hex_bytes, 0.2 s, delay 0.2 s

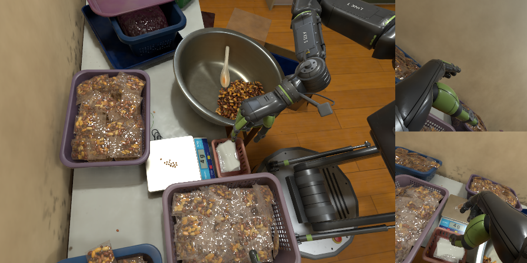R 188 566 246, -14 90 -41, -98 -19 -10, 34, tips 15 13 124, 15 80 125, 6 44 74, -10 41 66, -21 39 60. L 116 493 -65, -53 -13 84, 80 26 54, 96, tips 15 12 123, 21 -106 124, 4 -106 125, -13 -107 122, -28 -104 102. Camera 768, 9 90 42, 100 -10 0

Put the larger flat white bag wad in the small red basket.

done
